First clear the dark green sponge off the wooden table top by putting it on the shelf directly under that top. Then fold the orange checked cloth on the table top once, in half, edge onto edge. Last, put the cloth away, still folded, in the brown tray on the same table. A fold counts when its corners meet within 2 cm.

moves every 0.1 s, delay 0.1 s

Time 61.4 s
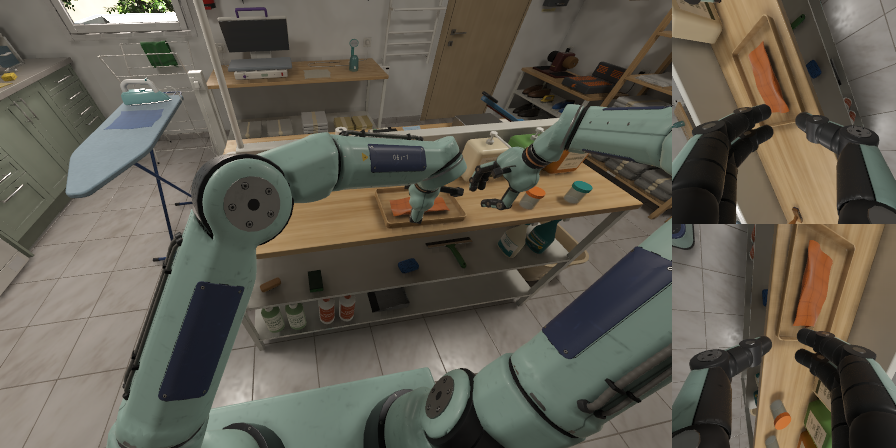C547 R611624401486591538477460588036t500470677i515528678m485528678e598535293 L560624391517582555482557420030t500527676i515474678m485474678e473550308

R492513524497501499500t500489500i500511500m500511500
R491515527497501499500t500489500i500512500m500512500
R490515528497501498500t500489500i500512500m500512500
R490515529497501498500t500489500i500511500m500511500
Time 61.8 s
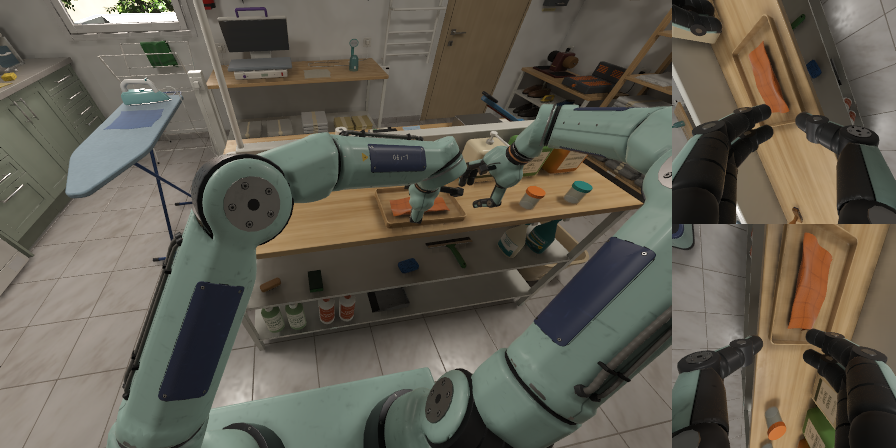C547 R607630411488593534477464590062t500457677i515541678m485542678e599542305 L560624391517582555482557420030t500527676i515474678m485474678e473550308

R490515529498501498500
R491516528498500498500
R490515528498500498500
R490515528497501498500e496522530
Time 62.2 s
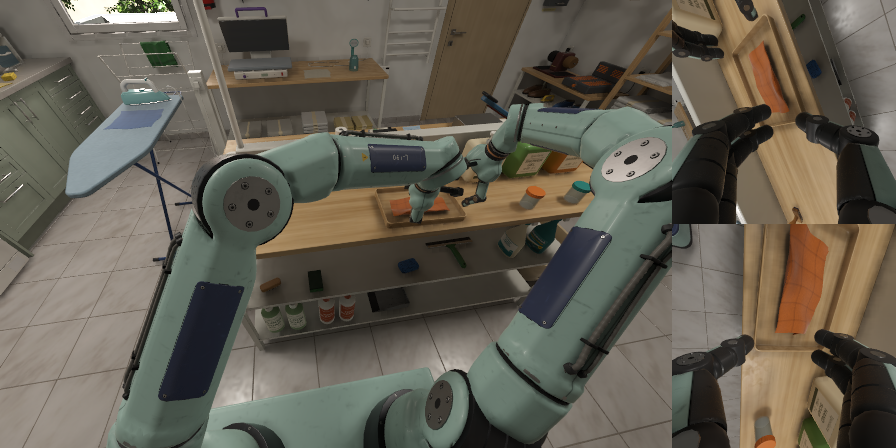C547 R604636421490595530477468592079t500448677i515550678m485550678e599547315 L560624391517582555482557420030t500527676i515474678m485474678e473550308

R491515528497501498500
R492516527498501498500
R492517525499501499500
R493518521499501499500
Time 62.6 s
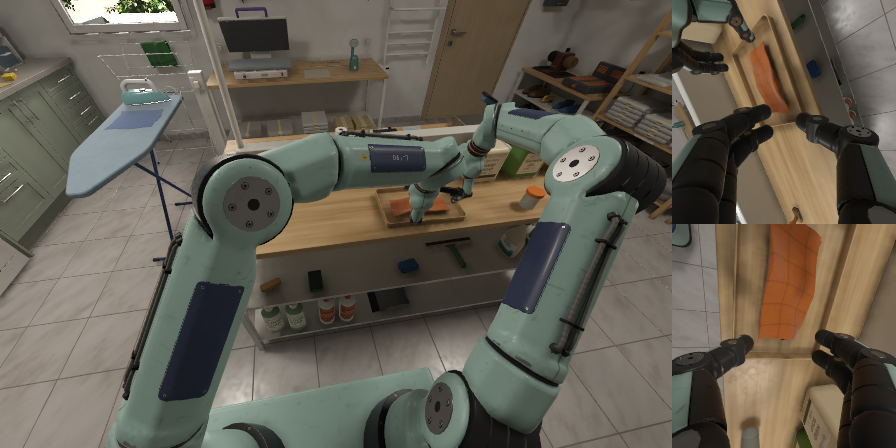C547 R600643434493596526477473594080t500448677i515550678m485550678e595560330 L560624391517582555482557420030t500527676i515474678m485474678e473550308

R495519518499500499500
R497520515
R498519511
R498517509
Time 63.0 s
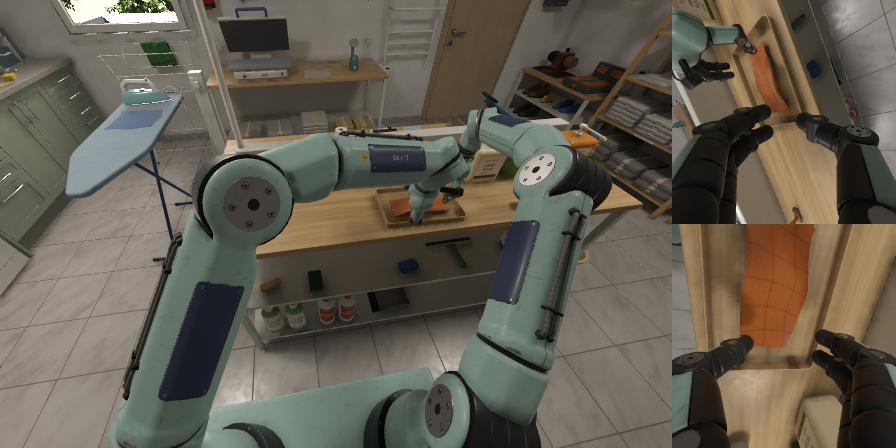C547 R598652441494597524477475594080t500448677i515550678m485550678e593568338 L560624391517582555482557420030t500527676i515474678m485474678e473550308

R499515507
R499513504
R500511502
R500509500
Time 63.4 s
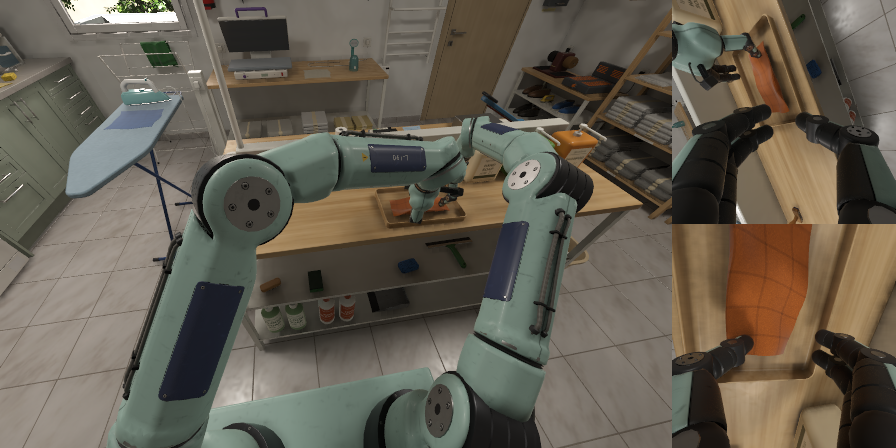C547 R598657443494597525477475594080t500448677i515550678m485550678e593571340 L560624391517582555482557420030t500527676i515474678m485474678e473550308

R500508500
R500507500
R500505500
hold
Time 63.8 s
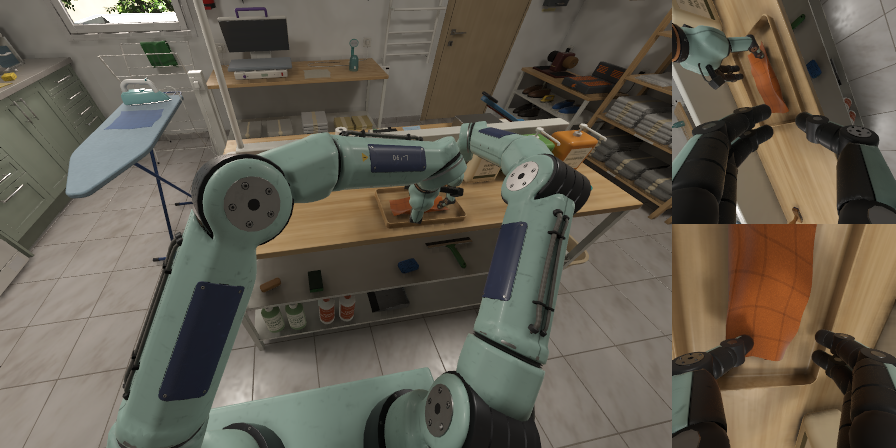C547 R598660444494597525477474594080t500448677i515550678m485550678e593572341 L560624391517582555482557420030t500527676i515474678m485474678e473550308

R500503500
hold
Rt500499500
R500503500
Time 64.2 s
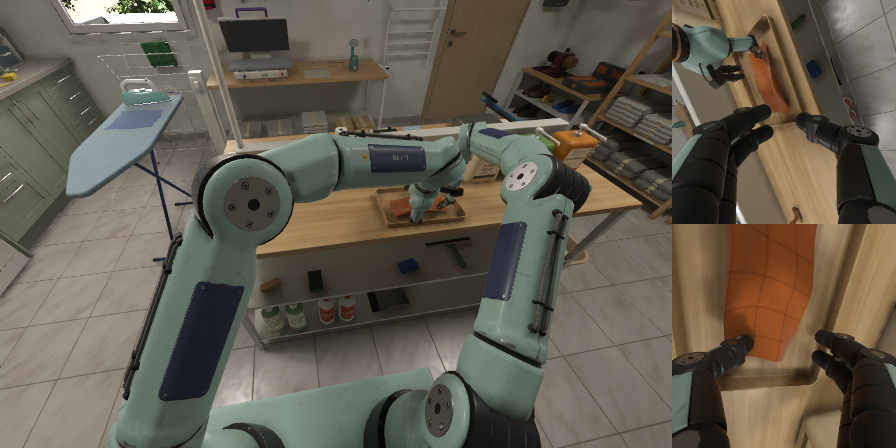C547 R598661444494597524477475594079t500449677i515550678m485550678e593572341 L560624391517582555482557420030t500527676i515474678m485474678e473550308

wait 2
R500503499t500499500
R500503498
R500502497t500498500
R501502495
R501502494
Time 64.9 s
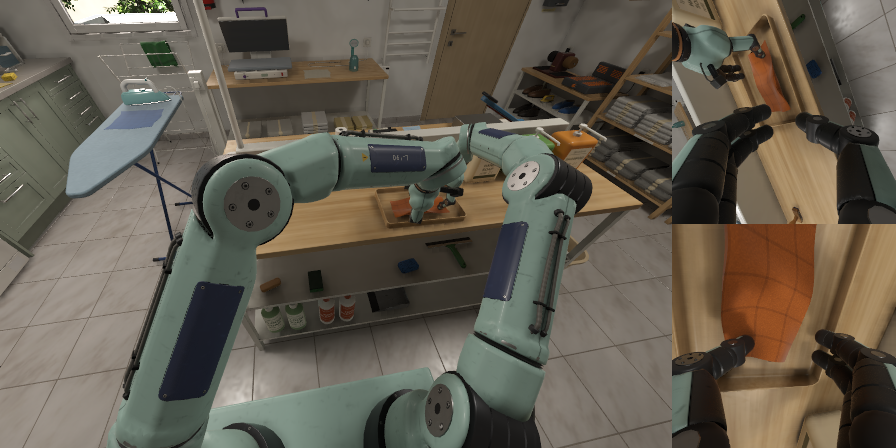C547 R598661443494597524477475594079t500449676i515550678m485550678e593572340 L560624391517582555482557420030t500527676i515474678m485474678e473550308

R501501493
R501501492t500497500
R501501492
R501501492t500496500
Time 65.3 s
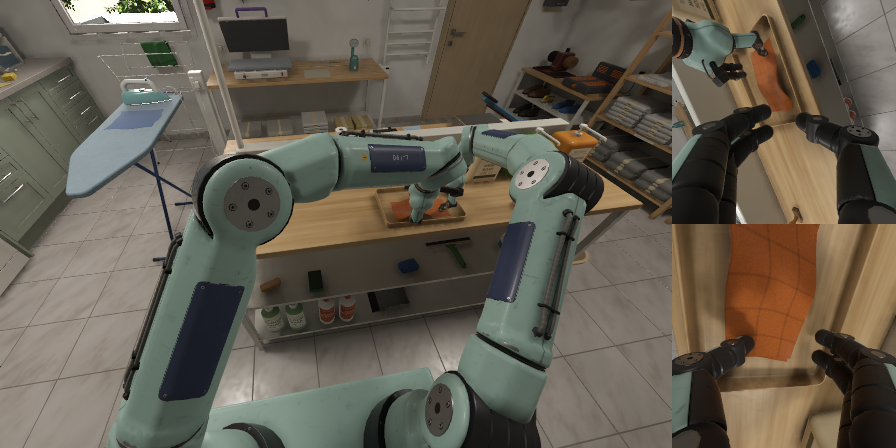C547 R598661440494597525477475594079t500449676i515550678m485550678e595569337 L560624391517582555482557420030t500527676i515474678m485474678e473550308

R501501493
R501501493
R501501494t500497501
R501501495
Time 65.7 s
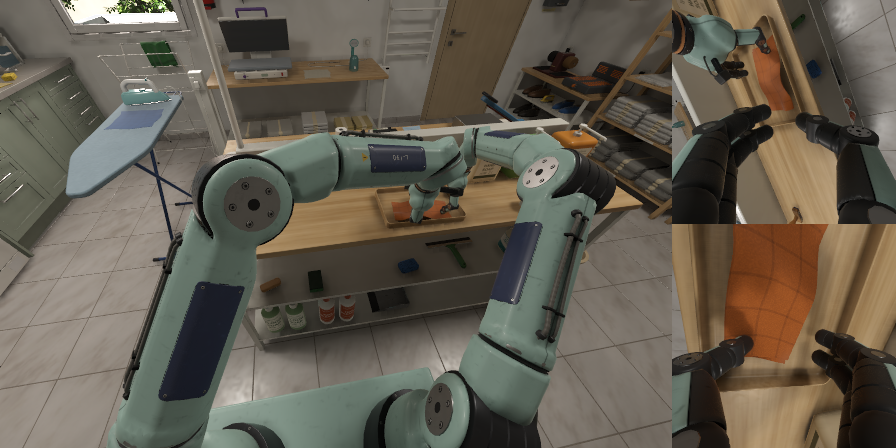C547 R599661437494597525477475594080t500448676i515550678m485550678e596566335 L560624391517582555482557420030t500527676i515474678m485474678e473550308

hold
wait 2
R501499499t500498500
R501495499
R500488500
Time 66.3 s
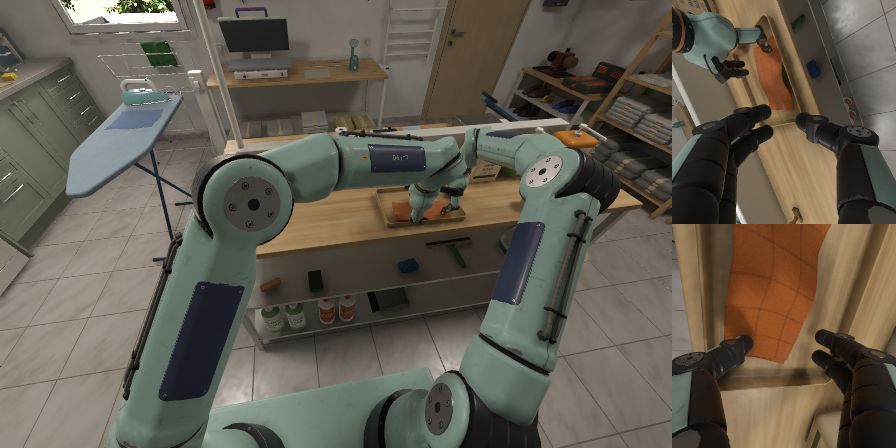C547 R599660436494597524477475594081t500447677i515550678m485550678e596565335 L560624391517582555482557420030t500527676i515474678m485474678e473550308

R500481499t500501500
R501475495
R504472489t500502500
R507469481
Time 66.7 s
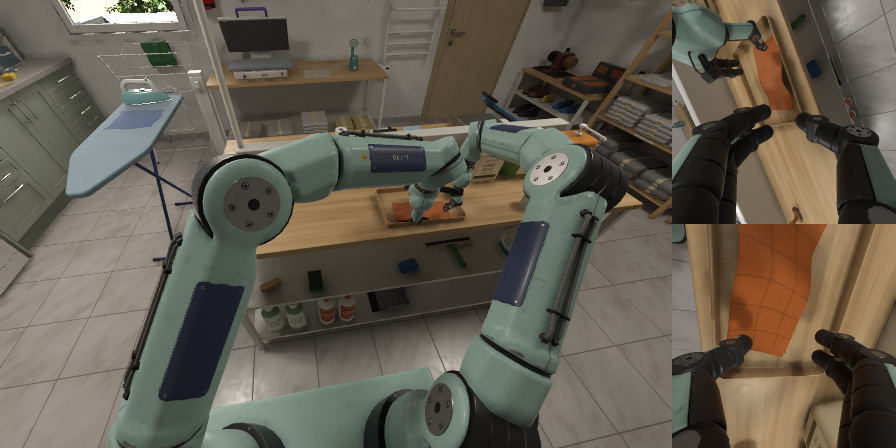C547 R599654435494597525477474594081t500447677i515550678m485550678e596563332 L560624391517582555482557420030t500527676i515474678m485474678e473550308

R509469473
R512469467
R514469463
R514468462
